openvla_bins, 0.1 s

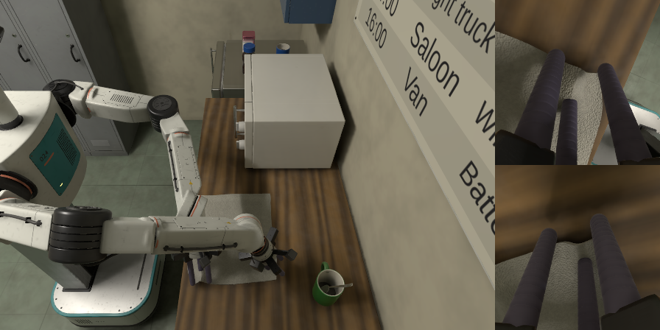R 95 326 992, 40 60 69, 46 52 -72, 42. L -145 354 965, 6 94 33, -80 24 -55, 42. Camera 1842, 0 -66 -75

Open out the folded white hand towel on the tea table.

130 130 124 128 128 128 126 125 130 126 128 128 128 128
